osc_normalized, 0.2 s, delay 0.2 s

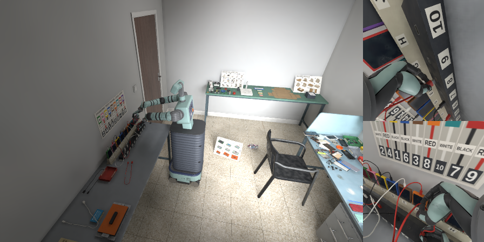R 583 151 1004, -9 58 -81, 99 11 -3, 0, tips 14 32 90, 16 43 91, 5 38 54. L 582 120 845, 2 90 -43, -97 11 19, 1, tips 13 -31 104, 18 -46 105, 1 -44 105. Base. Camera -341 1748 2147, 19 -81 -55, -98 -22 -1

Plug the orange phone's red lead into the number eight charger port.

[0.000, 0.000, 0.000, 0.000, 0.000, 0.000, 0.99, 0.000, 0.000, 0.000, 0.000, 0.000, 0.000, 0.000, 0.000, 0.000, -0.005, 0.003, -0.020, 0.002, -0.013, -0.001, 1.00, 0.000, 0.000, 0.000, 0.000, 0.000, 0.000, 0.000, 0.000, 0.000, 0.000, 0.000, 0.000]
